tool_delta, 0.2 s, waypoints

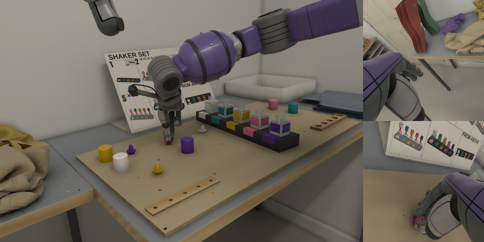R -52 284 763, 0 100 0, 6 0 100, 5, tips 15 37 124, 24 57 125, 7 56 125, -10 40 63. L -106 -13 201, 0 100 0, 99 0 -11, 96, tips 15 12 123, 21 -106 124, 4 -106 125, -13 -107 122. Base. Camera 318, -2 30 95, 100 5 0

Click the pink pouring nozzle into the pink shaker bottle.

R499500500500500500495t501509497i499495498m499495498r500500497 L500500500 B500500500
